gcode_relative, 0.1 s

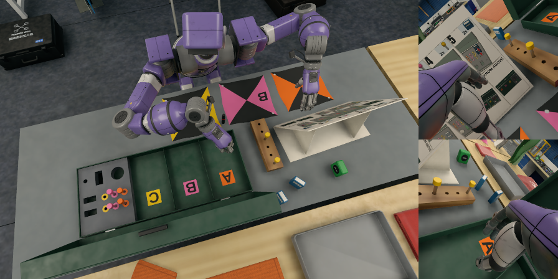R 501 -37 149, 0 -1 -100, 79 61 0, 40, tips 15 19 125, 23 75 126, 6 74 126, -10 40 66. L 380 359 151, 0 0 -100, -98 17 0, 96, tips 15 12 123, 21 -106 124, 4 -106 125, -13 -107 122. Base. Camera 815 -153 1022, -37 8 -93, 26 97 -2

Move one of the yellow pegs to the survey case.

T1 G91 G1 X-2.2 Y21.8 Z-0.5 A0.0 B0.0 C3.1 S40.2
